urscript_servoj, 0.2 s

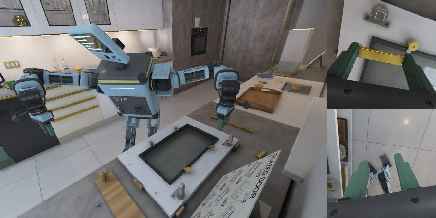R joints 147 57 -116 111 -77 83 -115, 473 -301 164, 0 0 -100, -26 -97 0, 40. L joints 92 112 -64 109 -80 88 -122, 291 603 158, 0 0 -100, 86 -51 0, 69. Torso joints 384. Base. Camera 972 437 610, -86 -19 -47, -19 98 -5
servoj([2.5661, 0.9934, -2.0232, 1.9402, -1.3355, 1.4518, -2.0083]) # right
rq_move(162) # right
servoj([1.6022, 1.9562, -1.1130, 1.9088, -1.3998, 1.5335, -2.1218]) # left
rq_move(95) # left
set_torso([0.384])
set_base([0.000, 0.000, 0.0000])

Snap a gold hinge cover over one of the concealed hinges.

servoj([2.5657, 0.9940, -2.0233, 1.9400, -1.3355, 1.4512, -2.0091]) # right
servoj([1.5735, 1.8322, -1.0292, 1.9175, -1.4319, 1.5844, -2.0020]) # left
rq_move(113) # left
set_base([0.000, 0.000, 0.0002])
